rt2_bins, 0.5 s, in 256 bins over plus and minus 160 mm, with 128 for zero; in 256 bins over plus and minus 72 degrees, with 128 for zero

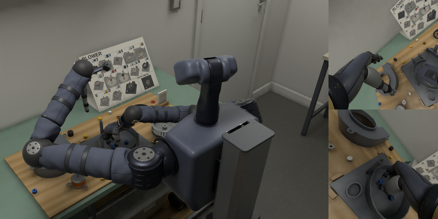R 504 91 50, 0 0 -100, 91 40 0, 4, tips 16 33 125, 16 60 125, 7 44 65, -10 42 57, -22 41 52. L 548 198 295, 0 0 -100, -100 0 0, 96, tips 15 12 123, 21 -106 124, 4 -106 125, -13 -107 122, -28 -104 102. Base. Camera -538 649 1050, 64 -52 -57, -62 -79 2

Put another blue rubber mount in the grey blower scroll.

0 128 128 118 128 128 128 255 127 124 129 127 132 129 128 128 130 128 127 130 128 128 129 128 128 128 128 128 128 0 128 128 128 128 128 128 128 128 128 128 128 128 128 128 128 128 128 128
